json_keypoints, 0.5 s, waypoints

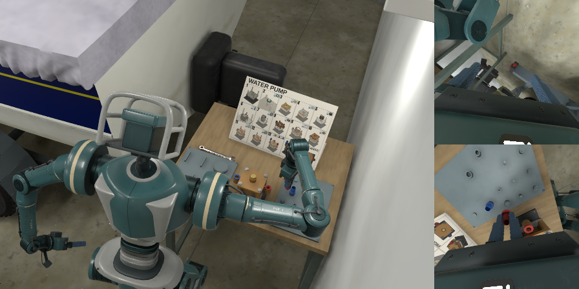R 386 -440 933, 1 -1 -100, -92 39 -1, 13. L 82 390 557, 61 -46 -64, 18 87 -46, 110. Base. Camera -761 -391 2283, 67 15 -72, 27 -96 6
{"right": {"points": [385.0, -438.9, 1053.5, 400.8, -446.4, 933.6, 370.7, -433.7, 933.3]}, "left": {"points": [9.1, 445.6, 634.1, 93.8, 447.1, 527.1, 71.0, 333.7, 586.4]}, "base": [0.0, 0.0, 0.000]}

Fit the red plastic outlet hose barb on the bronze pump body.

{"right": {"points": [366.5, -368.4, 1069.3, 376.6, -369.2, 949.3, 356.6, -367.0, 949.3]}}
